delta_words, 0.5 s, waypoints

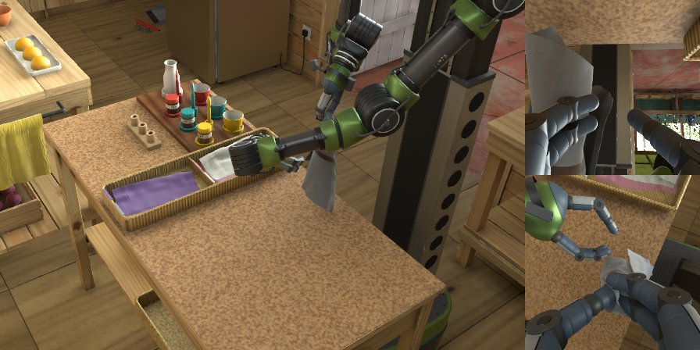R 186 868 1376, -23 97 1, 49 11 86, 0, tips 0 -4 142, 12 3 144, -12 4 145. L 119 1014 1385, 73 52 44, -49 -6 87, 28, tips 0 23 145, 12 -22 147, -12 -22 147. Base. Camera 1183, 2 61 79, 100 -3 0

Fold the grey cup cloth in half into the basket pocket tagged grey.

R right 2 down 3 away 3 ccw 1t500513493i500489495m500488494 L right 2 down 3 away 3 tipaway 0 open 1t500500500i500501500m500501500 B500500500
